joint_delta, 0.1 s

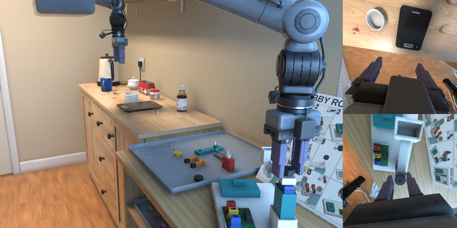R joints 37 71 -53 40 -69 1 152, 327 -745 167, 0 0 -100, 99 -14 0, 36. L joints 5 91 -21 118 -75 -6 117, 319 473 283, 0 0 -100, 0 -100 0, 94. Torso joints 743. Base. Camera -132 -1178 441, 40 88 -26, 91 -42 0

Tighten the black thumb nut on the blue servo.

R508505480508505510395500 B500500500
